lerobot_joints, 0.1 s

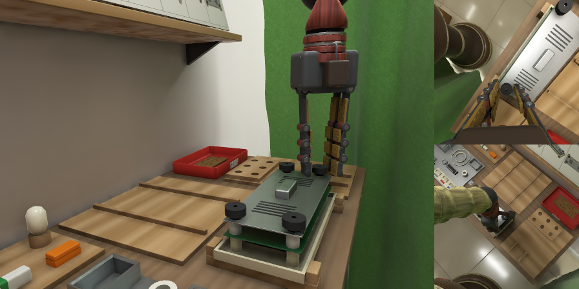R joints 27 9 40 102 0 30 -117, 452 -213 906, -1 0 -100, 100 -1 -1, 33. Torso joints 255. Camera 705 248 1056, -16 -96 -22, -98 18 -3
{"j1.pos": 26.9, "j2.pos": 8.9, "j3.pos": 39.7, "j4.pos": 101.8, "j5.pos": 0.3, "j6.pos": 29.9, "j7.pos": -116.9, "grip.pos": 25, "t1.pos": 255.0}

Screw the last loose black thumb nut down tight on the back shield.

{"j1.pos": 26.8, "j2.pos": 9.1, "j3.pos": 39.6, "j4.pos": 101.6, "j5.pos": -0.1, "j6.pos": 29.9, "j7.pos": -145.9, "grip.pos": 25, "t1.pos": 255.0}
